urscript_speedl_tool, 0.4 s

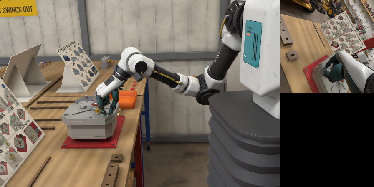R -142 422 1036, -7 98 18, -92 1 -40, 0, tips 15 36 124, 16 59 125, 7 44 64, -10 42 57, -22 41 52. Base. Camera 1442, -1 32 95, 100 4 0

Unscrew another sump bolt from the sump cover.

speedl(in_tool([0.000, -0.003, 0.000, -0.48, -0.22, -1.80]), a=5)
rq_move(255)
set_thumb([0.000, 0.000, 0.000])
set_index([0.000, 0.000, 0.000])
set_middle([0.000, 0.003, -0.001])
set_ring([0.000, 0.003, -0.002])
set_little([-0.001, 0.002, -0.002])
set_base([0.000, 0.000, 0.000])
